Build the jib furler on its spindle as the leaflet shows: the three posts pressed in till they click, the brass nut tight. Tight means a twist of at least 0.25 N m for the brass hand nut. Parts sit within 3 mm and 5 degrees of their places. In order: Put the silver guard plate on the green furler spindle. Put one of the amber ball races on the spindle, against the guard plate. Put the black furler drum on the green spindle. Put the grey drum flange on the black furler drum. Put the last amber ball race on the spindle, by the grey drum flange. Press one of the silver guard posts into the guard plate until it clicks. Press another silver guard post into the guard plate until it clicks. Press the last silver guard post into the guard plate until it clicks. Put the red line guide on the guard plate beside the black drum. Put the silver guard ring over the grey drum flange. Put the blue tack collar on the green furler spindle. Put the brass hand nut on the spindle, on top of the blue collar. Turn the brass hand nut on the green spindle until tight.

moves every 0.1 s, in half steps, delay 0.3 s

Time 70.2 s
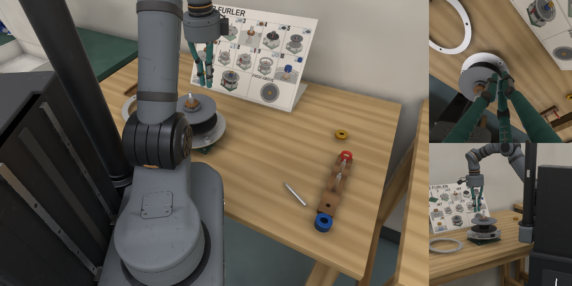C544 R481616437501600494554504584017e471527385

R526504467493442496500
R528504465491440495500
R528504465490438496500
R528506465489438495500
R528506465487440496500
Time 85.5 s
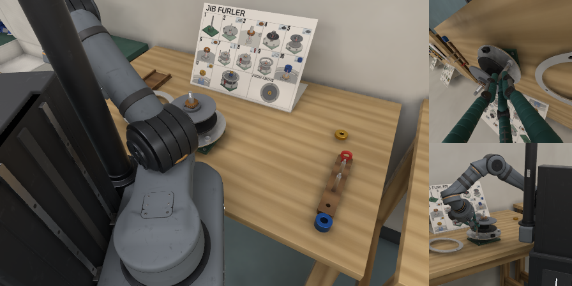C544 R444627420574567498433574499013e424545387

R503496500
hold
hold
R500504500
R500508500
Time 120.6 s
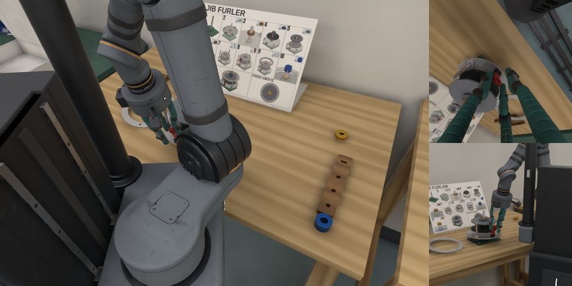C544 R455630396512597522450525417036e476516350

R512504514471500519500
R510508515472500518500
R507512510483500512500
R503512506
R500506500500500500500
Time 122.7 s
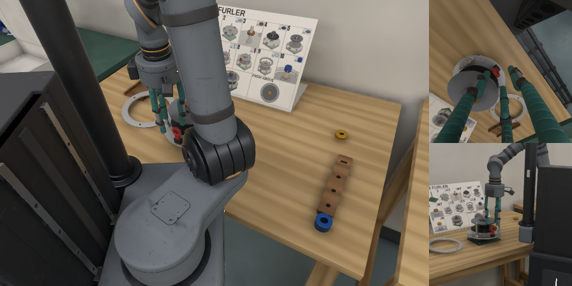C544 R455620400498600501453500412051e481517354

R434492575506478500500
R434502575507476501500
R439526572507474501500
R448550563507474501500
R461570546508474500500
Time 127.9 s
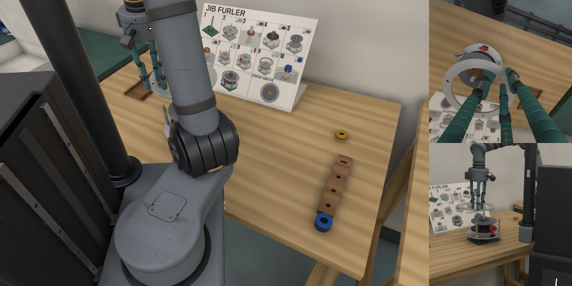C544 R448602418498600502412499452037e474519364

R501526499
R501506499501502499500
hold
hold
hold
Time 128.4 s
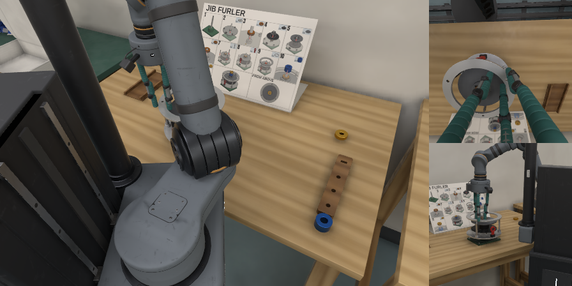C544 R450617416499600500402499482037e474520367

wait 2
R499504501500502497500
R497508503
R497512503
R500514500
R501516499
R500514500500500500500
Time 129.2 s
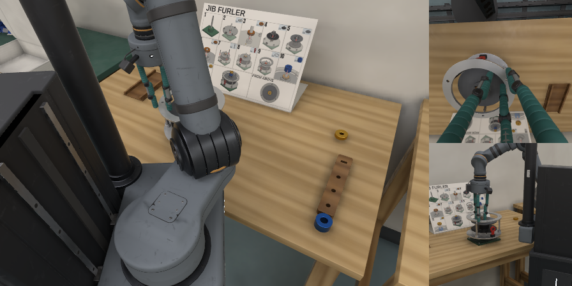C544 R450618416501600500401500483037e473520367

R499508501
R500504500
hold
hold
R500502500500500500519
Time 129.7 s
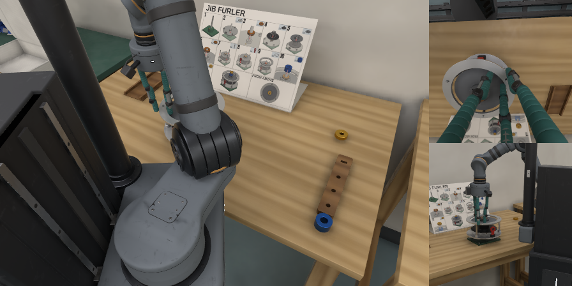C544 R450621416501600500401501483037e472521369

hold
hold
R500496500
R500476500
R503454497500496500500
R515438484500488500500
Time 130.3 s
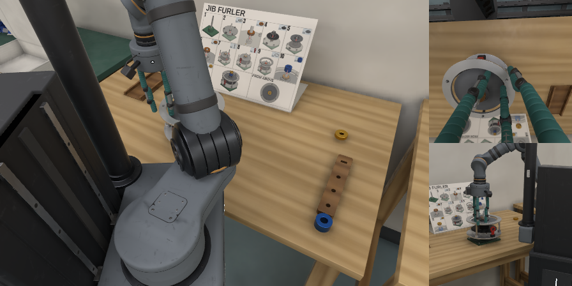C544 R450622416501600500401501483052e472521369

R533438468500480500508
R557466449500478500500
R575502433497480500500
R580520428497482500500
R580522428499482499500
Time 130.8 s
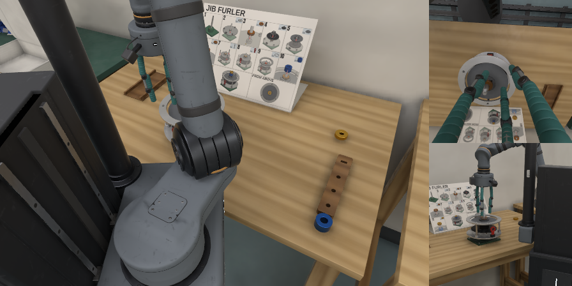C544 R455608412500600501404500473059e477518361

R582522426499482499500
R582522426499480499500
R580522428497482500500
R580522428497482500500
R580522428499482499500
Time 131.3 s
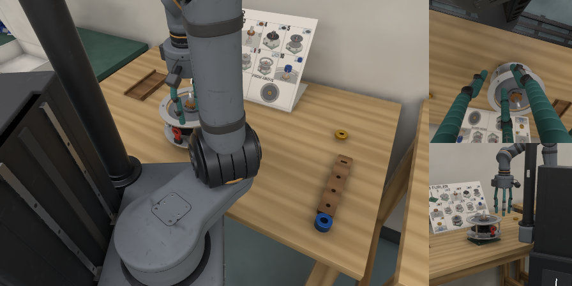C544 R478614392500600501410500455064e491515342

R579522429499482499500e538500440
R580522428499482499500e538500443
R582522426499482499500e528500444
R580522428499482499500e521500446
R580522428499482499500e517502450
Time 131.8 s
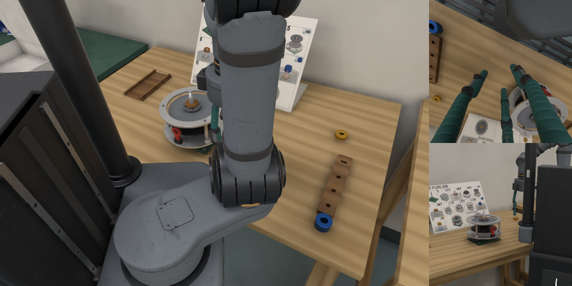C544 R500620372500600500420500440064e502514323

R582522426499482499500e516504454
R582522426499482499500
R582522426501482499500
R582522429501482499500
R580522428500482497500
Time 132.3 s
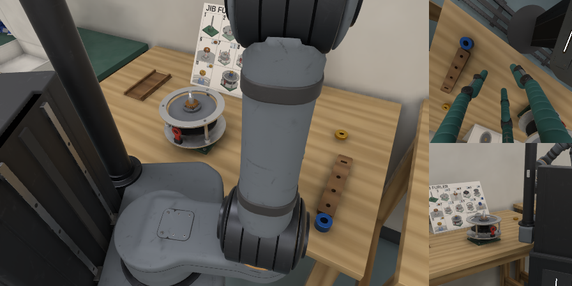C544 R522626352500600500432499427064e508515309

R575526433497484497500
R556534456497486497500
R531538482500488497500
R513524495
hold
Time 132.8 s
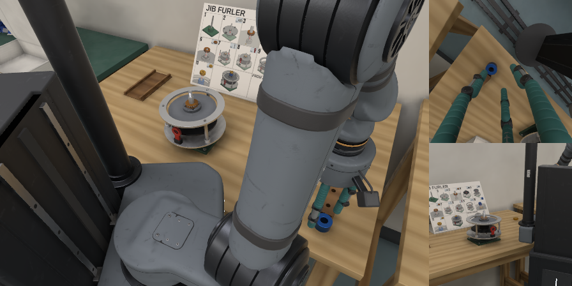C544 R543633333499600500446500416064e515516303

hold
R500500500499500499500
hold
hold
hold
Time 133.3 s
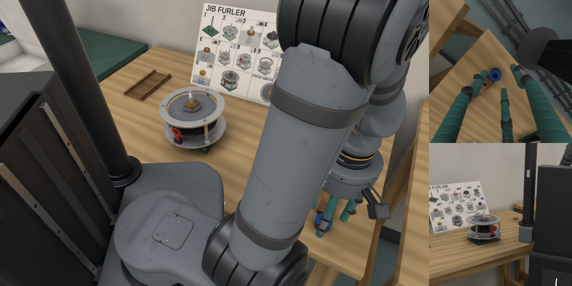C544 R545637332500600500449500414064e519518305

R501514501
R503532503
R503544506
R503546506501500501500
R502538504
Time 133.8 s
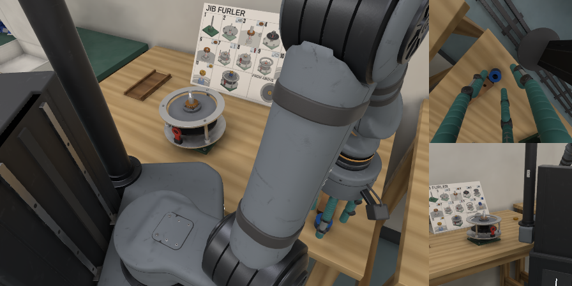C544 R546640332500600500449500414064e520519306

R503528503
R501514501
R500504500
hold
R500500500500500500479
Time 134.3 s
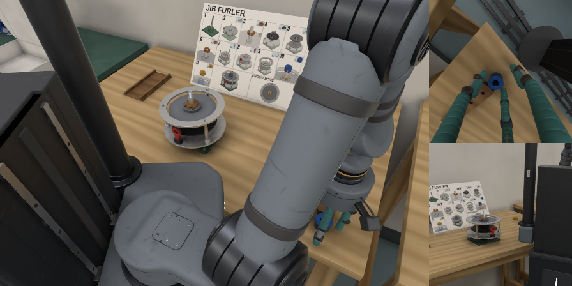C544 R546650333499600500449500414064e527524313

hold
hold
hold
hold
hold
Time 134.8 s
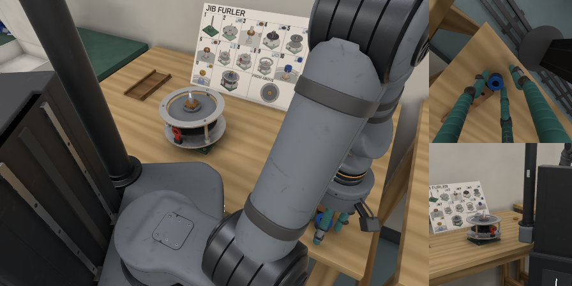C544 R546650333499600500449500414053e528524313

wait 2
R500476500500500500495
R496452504
R474444527
R450448552500500500506
R434456569
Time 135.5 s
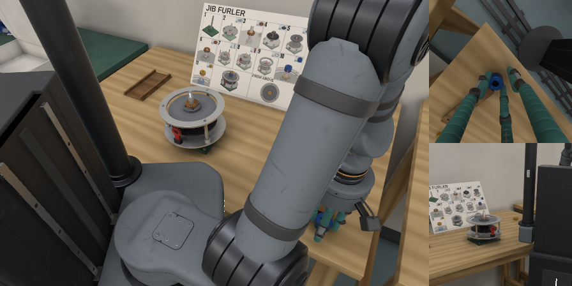C544 R546650333499600500449500414044e526523312

R428462575
R428464575
R427464577
R427464577
R427462577
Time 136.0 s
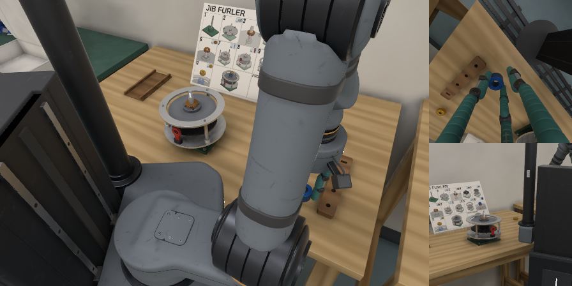C544 R533635347501600500449500414044e514517312

R427462577
R428464575
R428464575
R428464575
R428464575
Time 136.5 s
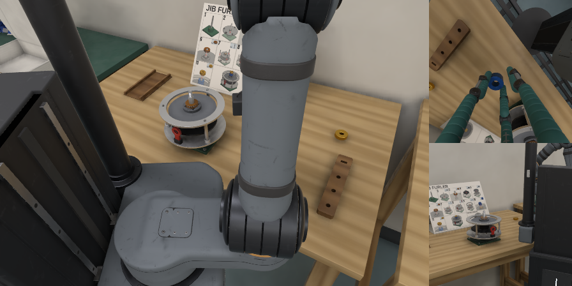C544 R514624368500600500449500414044e508516320

R431464575
R431464575
R429464574
R429464574
R431464575
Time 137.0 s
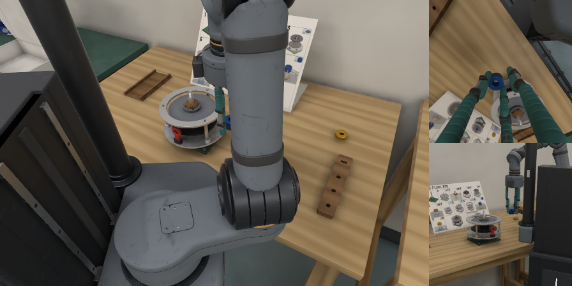C544 R496615386500600500449500414044e502517335

R431464575
R435470571
R454496551
R477520527
R493518510
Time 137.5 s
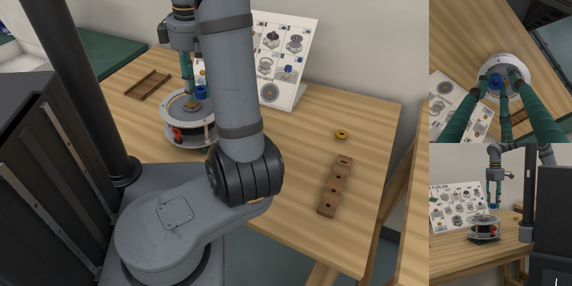C544 R474604409500600499449499414044e492520354

R499506501
R500500500
hold
hold
hold
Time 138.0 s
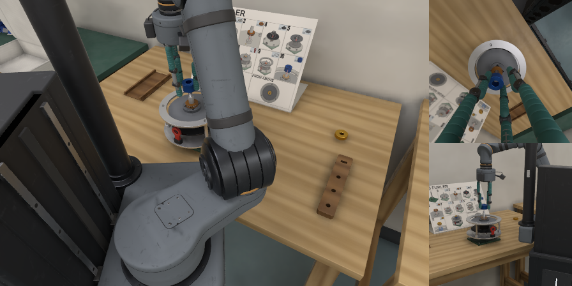C544 R467605416500600500449500414044e487523361

hold
R500506500
R500514500
R500520500
R500522500
R500522500
R500522500
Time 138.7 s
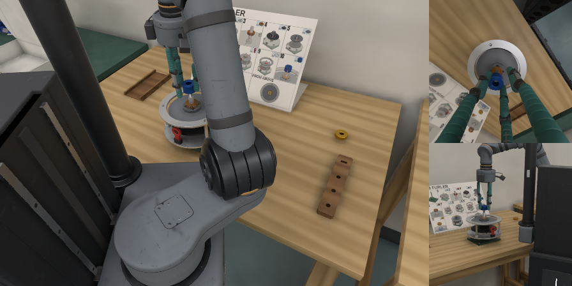C544 R467607416500600500449500414044e487523361

R500524500
R501524499
R500522500
R499518499
R500510500
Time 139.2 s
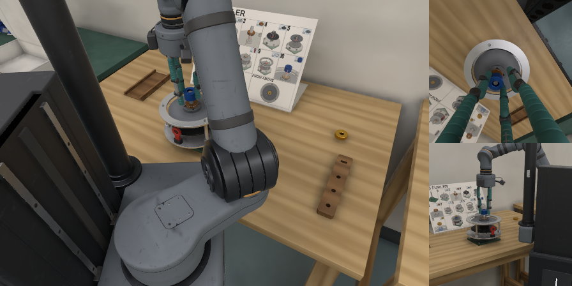C544 R467613416500600500449500414044e487524362

hold
hold
R500502500500500500520
hold
R500500500
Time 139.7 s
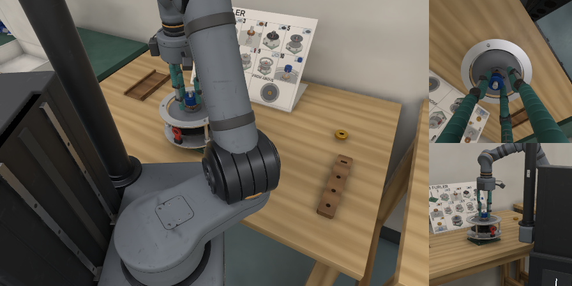C544 R468617416500600501449501414044e487525363

R500494500
R500476500
R504458498
R524452498
R551462499500500500489
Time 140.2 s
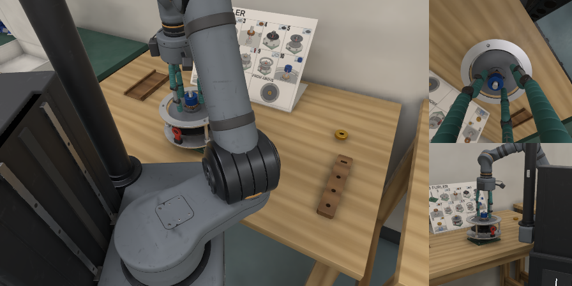C544 R467617416500600500449500414063e487525363

R581490497
R602516495
R607526495499500499500
R607526495
R606526493
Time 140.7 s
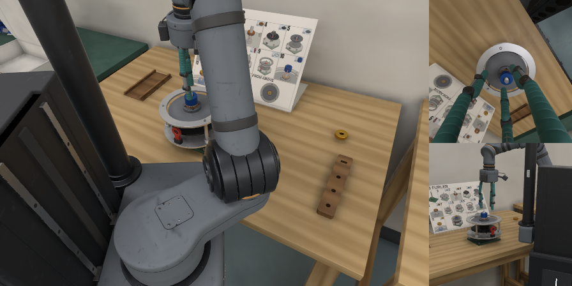C544 R478607416500600501449501414058e492522359

R607528495
R606528496
R606526496
R607526495
R609526493e554528504
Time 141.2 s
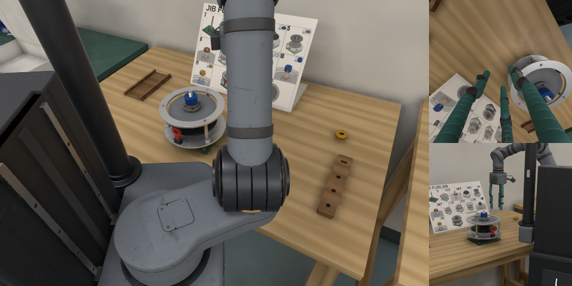C544 R505614414500600500449500414053e505524358

R607526495
R607526495
R606526496
R606526496
R607526495
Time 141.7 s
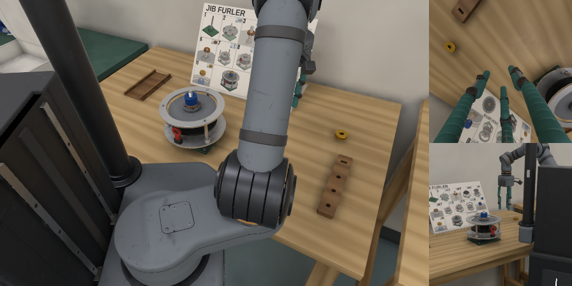C544 R537622413499600500449499414053e520531360

R607526495500500497500
R603528496
R595530497
R564536497
R534538499
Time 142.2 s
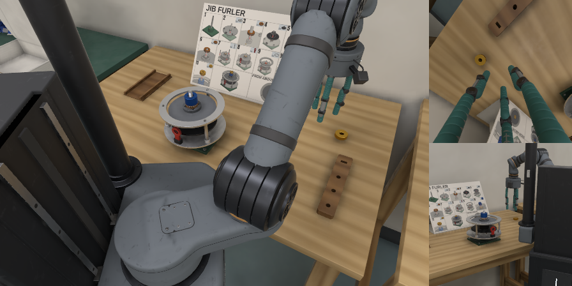C544 R567630412499600500449499414053e536542364

R511524503
R503508503
hold
hold
hold
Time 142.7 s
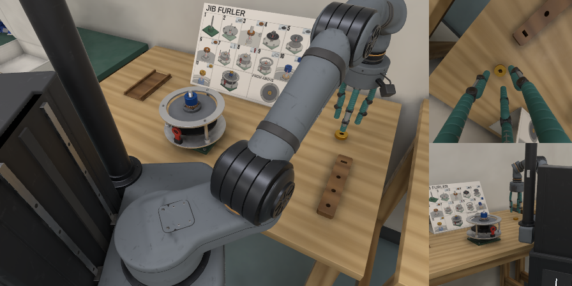C544 R582638411499600500449499414053e545552367

hold
hold
R499514501
R499530501
R499544501
R501548501
